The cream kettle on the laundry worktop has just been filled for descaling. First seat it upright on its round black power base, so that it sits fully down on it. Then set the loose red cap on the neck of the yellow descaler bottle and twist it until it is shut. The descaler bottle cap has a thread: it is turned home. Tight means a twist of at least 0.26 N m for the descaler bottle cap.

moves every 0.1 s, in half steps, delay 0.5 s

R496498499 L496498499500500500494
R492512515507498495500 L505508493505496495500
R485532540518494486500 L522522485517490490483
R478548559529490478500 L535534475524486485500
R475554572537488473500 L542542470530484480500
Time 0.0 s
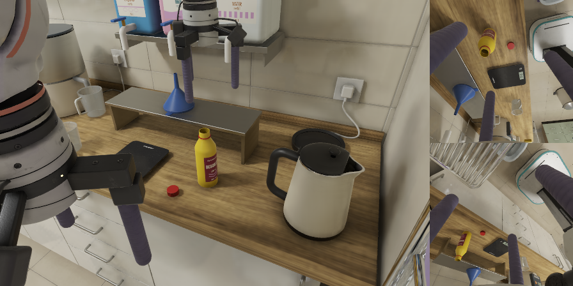C534 R460568295500600500456500410116e377506240 L489565398500600500456500410116e397480365

R475548572533488475500 L539540475528486482500
R484526544520492485500 L521522487517492490500e512516468
L504506499e499492520
R495496507 Le496484543
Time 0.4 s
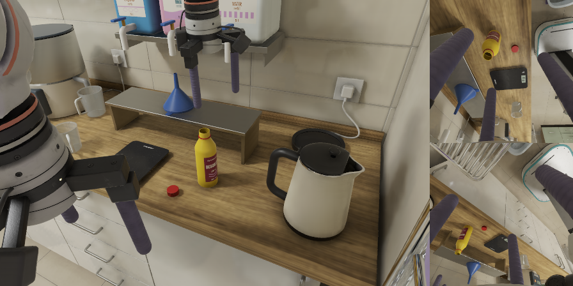C534 R458574302507599509459511409116e377508235 L493569397505600508461509408099e398482360

Le498484545
L498496498500500498500e500486546
Le500490546
R498502500502500500500 L501500496502500498490e503494540
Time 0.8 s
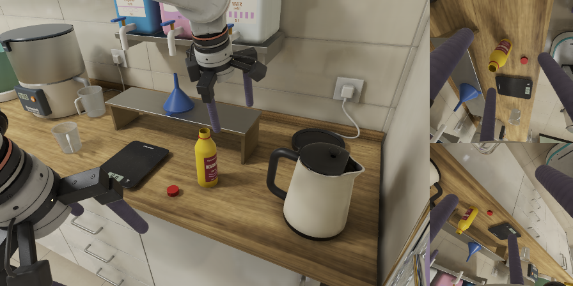C534 R454582312519594528468533411116e376517222 L500576392513596525470527408099e401487346

R488522532515496488500 L517516488511494491500e516510484
R477546568529490474500 L536536479522486481500e530532417
R477542557527492476500 L533534475524486483500e528534420
R487518526515496488500 L514516484513494490500e515514478
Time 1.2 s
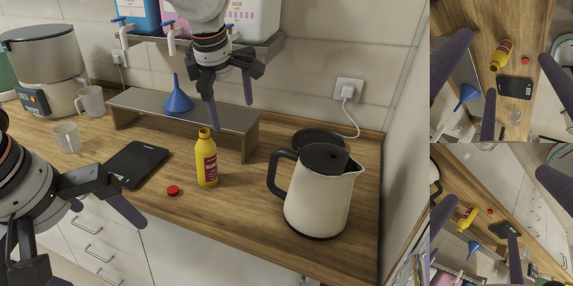C534 R454582313519594528469533411116e376517222 L499576393514596524471527408099e399483356

Le505496522
L495496507e505490538
Le507492539
R497504504502500498500 L502502498502498498490e512498529
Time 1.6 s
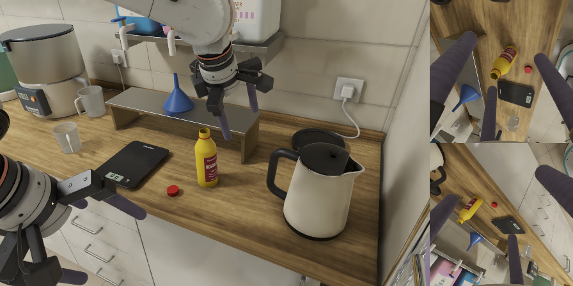C534 R451589323528587541477548415116e377523217 L505581390520592535480539410089e401485353

R489524528514496486500 L519520487511494491500
R481542557527492474500 L534538481522488481500e534540421
R476544562529492474500 L536540479523488477490e535546417
R478532549523494479500e512526496 L524532487518492482500e526538440
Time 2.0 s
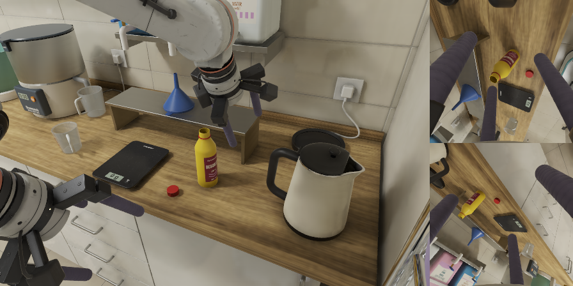C534 R451590325531584545480552417116e377525215 L506582389522590538482542411089e402485354

R479524543516496482500e510514503 L514524500514494486500e523532457
R479520541514496484500e514530500 L511522505512494486500e521532461
R483520537514494486500e521566489 L512522500510494487500e521534461
R486522530514496486500 L513524494510494487500e521536461
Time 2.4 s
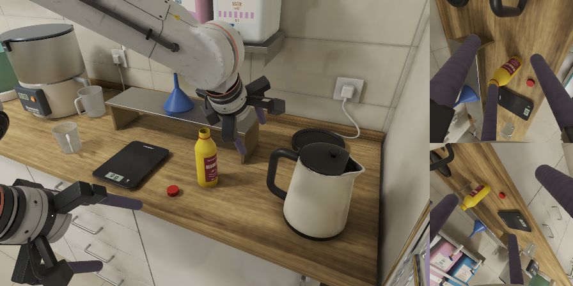C534 R448596333538574556489563423116e378530213 L511588386527583549492553415074e406488349

R491516521513498488500 L511516492509496491500e517524480
Le513504510
L496496503e512490531
Le513486537
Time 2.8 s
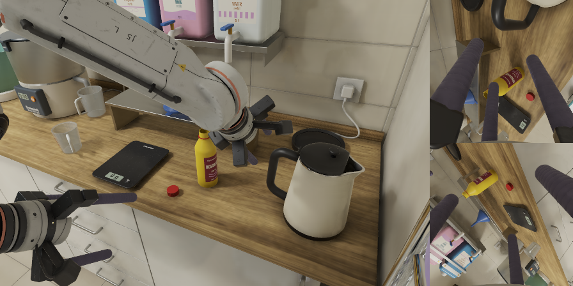C534 R445602343545560566501573432116e381535213 L515595386533574559503561421069e410495339

L496498503e515488538
Le515490540
Le514492543
R498500500 L498498498500500498492e515494540
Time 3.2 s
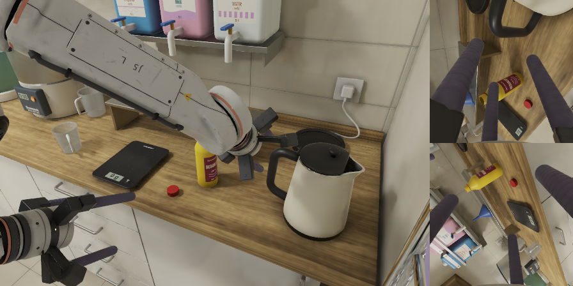C534 R444605346547553570507577437116e384549211 L518598385535569563508565424069e413499335

R492506513505498493500 L500508502503498496500e517508510
R486516528510498487500 L507520505507498491500e523526477
R484524532514498484500e512602500 L511528505509496489500e526534468
R484524534516498482500e509600505 L510530503511496489500e528536470
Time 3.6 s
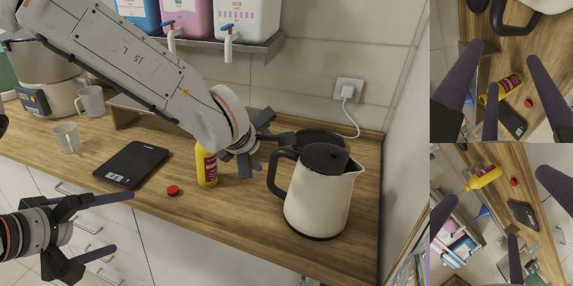C534 R444605347547553570507577437116e384549211 L518598385535569563508565424069e415495344

R485522536516498482500e503598508 L511530505511496489500e529536472
R483522539518498482500e498602512 L507532509507498491500e533532488
R481524539518498482500e492606517 L506538513e534530502
R481526539516498482500e488606520 L506540513e533530502
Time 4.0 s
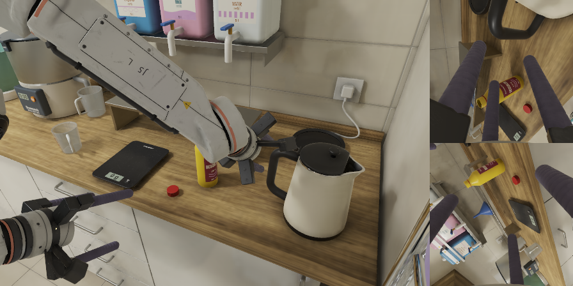C534 R442608351550546573513580441116e386558211 L519601386537566566512567427061e418496346

R487516524510500487500e487572512 L503524508
R493504507505500493500e492528503
L496496499
hold
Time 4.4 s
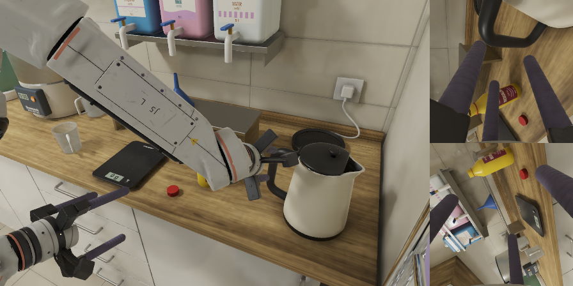C534 R439613359553530579525584451116e387580213 L522609388540559571518570431061e424503342

hold
hold
hold
R496496501 L496496499
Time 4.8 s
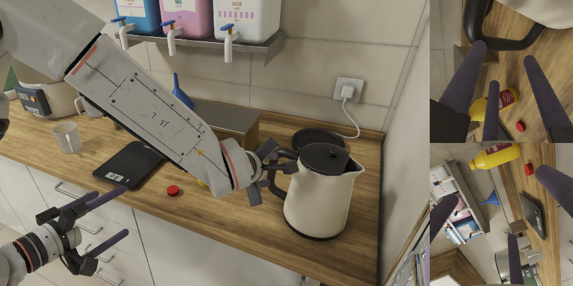C534 R437617364555521581532585457116e385594216 L523614389540559570518570431061e427506342

hold
hold
hold
L506510517500498500500
L517524536
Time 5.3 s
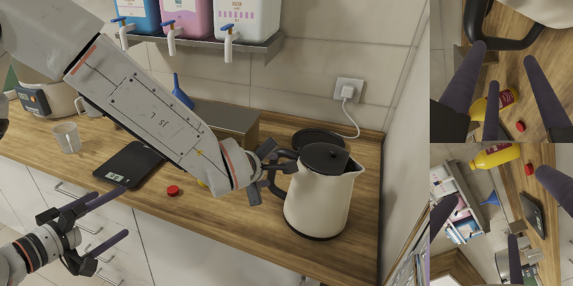C534 R437617363555521581531585457116e385594216 L523614389540559570518570431061e427506342

L522532546
L522532544
L521530540500500498500e537534517
L519528536e533532520
L512518527e524526513
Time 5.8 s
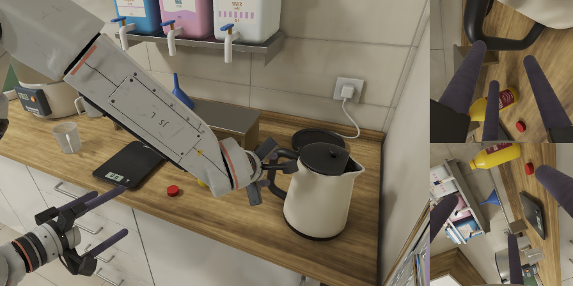C534 R437616364555521581532585457116e385594216 L523614390539559571519570431061e428507342

R498498498 L506508513e515516506
Le508510503
hold
L496496499500500500460
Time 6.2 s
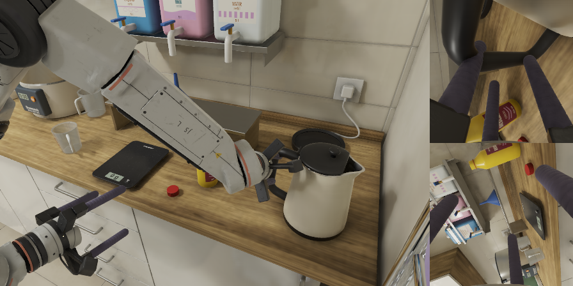C534 R437616364555521581531585457116e385594216 L529622400539559571519570431061e436514346

L498496500500500500460
L498498500500500500460
hold
hold
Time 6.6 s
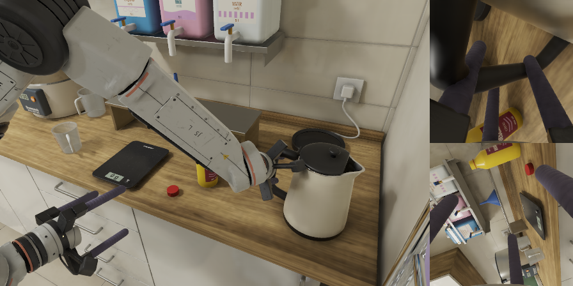C534 R437616364555521581532585457116e385594216 L531626404539559571519570431061e439517347

hold
hold
L496496499500500500460
L496496501500500498462
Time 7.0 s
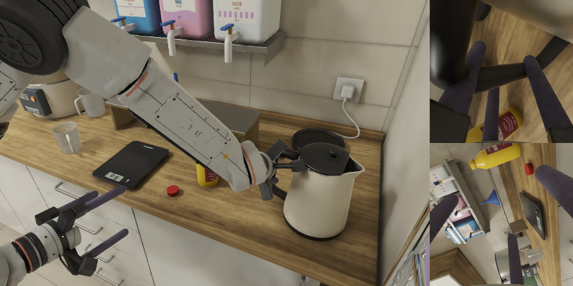C534 R437616364555521581531585457116e385594216 L531626404539559571519570431061e439517348

hold
hold
hold
L498496498
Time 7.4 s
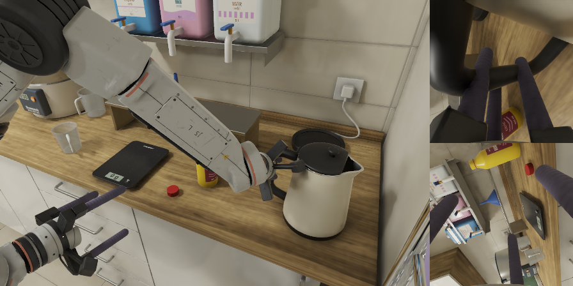C534 R437616363555521581531585457116e385594216 L531626404539559571519570432037e439517348

hold
hold
hold
hold
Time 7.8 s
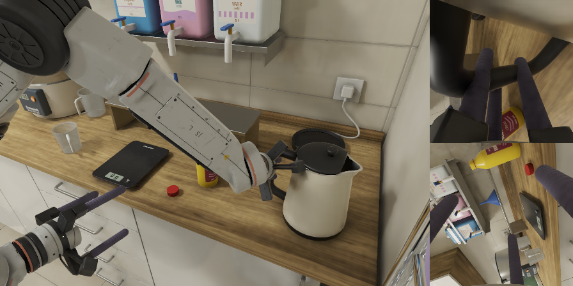C534 R437616364555521581531585457116e385594216 L531626404538559571518571432036e439517348

hold
hold
hold
hold
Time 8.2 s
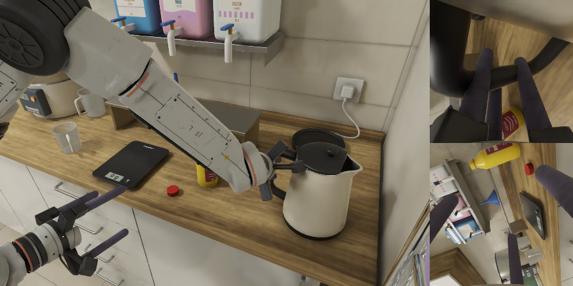C534 R437616364555521581532585457116e385594216 L531626404538559571518571432036e439517348

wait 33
L497494496
hold
hold
L497484496
L497472496
L500454498
L500444498
L497448496
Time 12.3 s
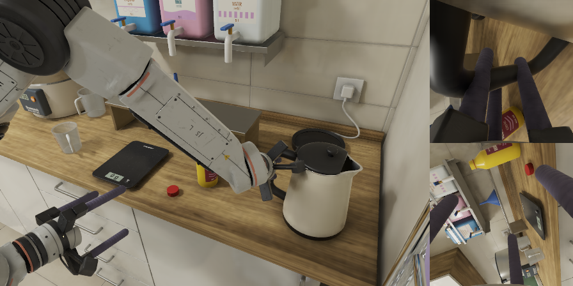C534 R437616364555521581531585457116e385594216 L531626404538559571518571432036e439517348

L497462496
L499478496e497492504
hold
hold
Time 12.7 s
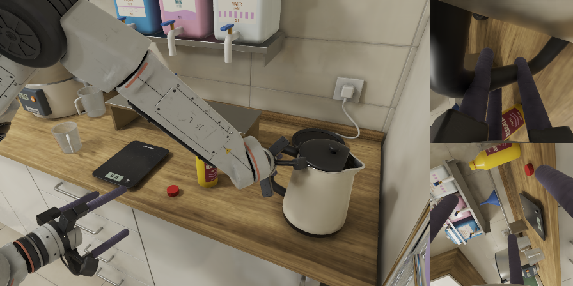C534 R438616364555521581531585457116e385594216 L531621404537559572516572433036e437514349

hold
hold
hold
L503488524495496493500
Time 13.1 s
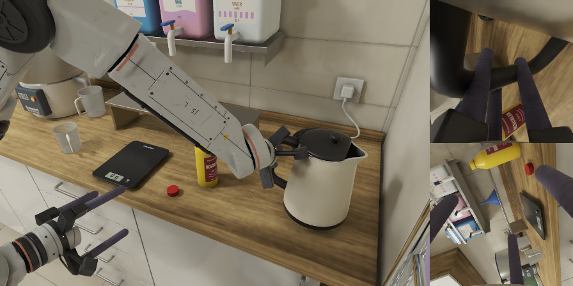C534 R437616364555521581531585457116e385594216 L531616404537559572517572433036e435510350

L511488553495492493500
L519488580495488491500e525512551
L523488596495486491500
L525488600493484491500
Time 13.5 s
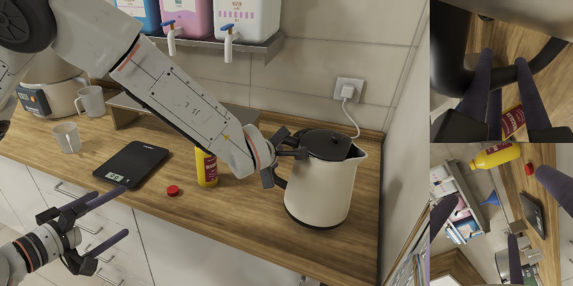C534 R437616364555521581531585457116e385594216 L531616404537558572517572433036e435510351

L525486600495486491500
L525486596497486490500e527530567
L525488596497486490500e527538569
L527490597496486488500e527546565
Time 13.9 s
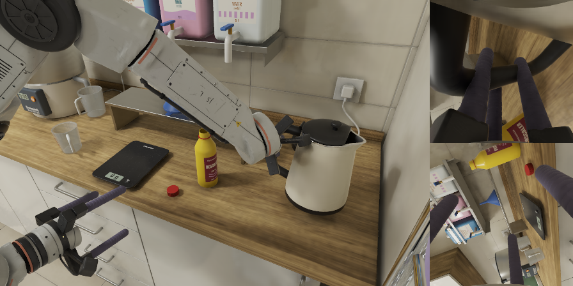C534 R437616364555521581531585457116e385594216 L535615418532559574521572434036e439512358

L529492597496486488500e524554563
L528492591498488488500e524560559
L527494583498490488500e519566556
L524492574499492490500
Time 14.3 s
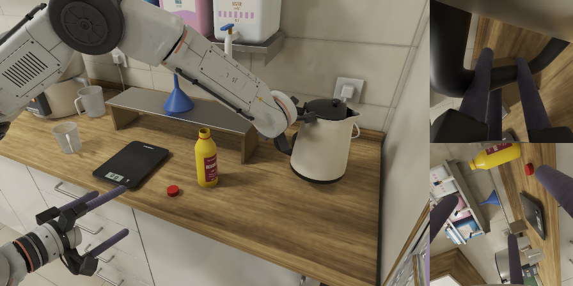C534 R437616364555521581531585457116e385594216 L541615441522560577529572436036e446518373

L520490560499496490500
L515490536500500488500
hold
hold
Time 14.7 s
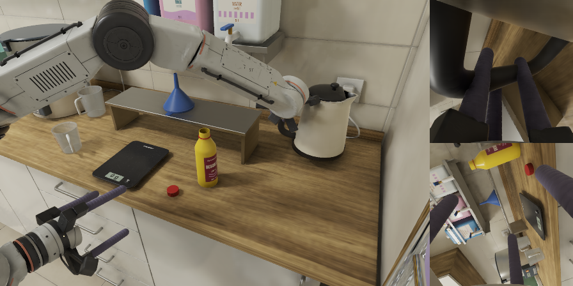C534 R437616364555521581531585457116e385594216 L547616464513560579536571440036e452531389

L499486490
hold
hold
hold
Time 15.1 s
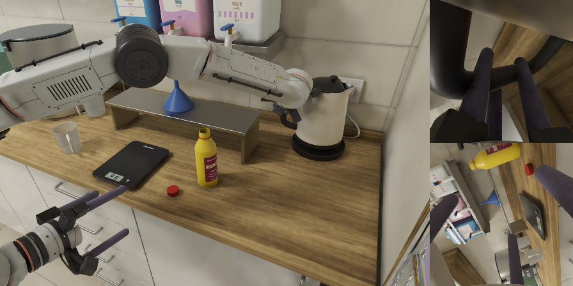C534 R437616364555521581531585457116e385594216 L551616476510560579539571441036e454544398

L501500494495500493500
L503508492491500493500
L501510494493500493500
L499508496
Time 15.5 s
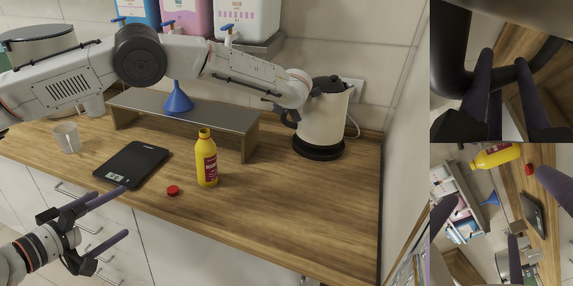C534 R437616363555521581531585457116e385594215 L551616475511560580538571441036e454543397

L497506496
L497504494
hold
hold
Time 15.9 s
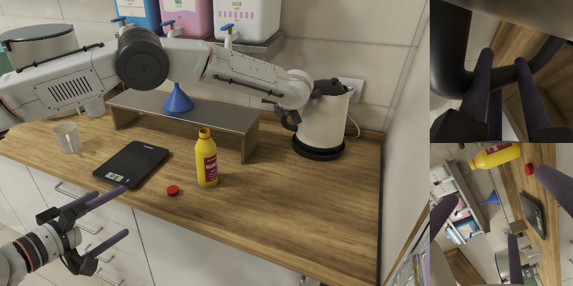C534 R437616364555521581531585457116e385594216 L552619475510563577537570439036e455545398

L498494498497500494500
hold
hold
hold
